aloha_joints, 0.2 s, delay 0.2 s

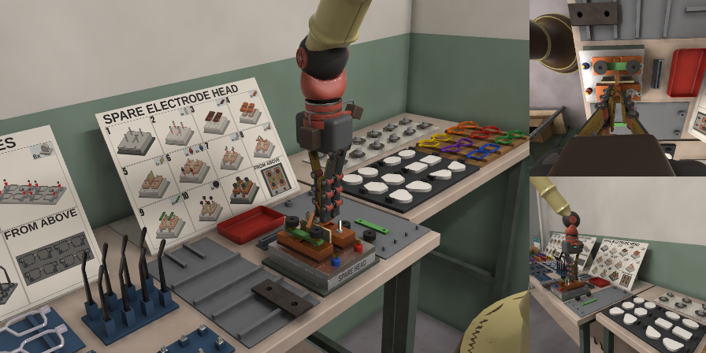R joints -7 19 34 89 -1 38 -109, 596 71 923, -1 -1 -100, 89 45 -1, 9. Torso joints 259. Base. Camera -192 401 1342, 89 -25 -38, -29 -96 -5
[-0.126, 0.337, 0.592, 1.545, -0.009, 0.669, -1.903, 0.07, 0.259, 0.000, 0.000, 0.000]

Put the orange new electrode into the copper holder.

[-0.125, 0.357, 0.601, 1.537, -0.009, 0.646, -1.903, 0.05, 0.259, 0.000, 0.000, 0.000]
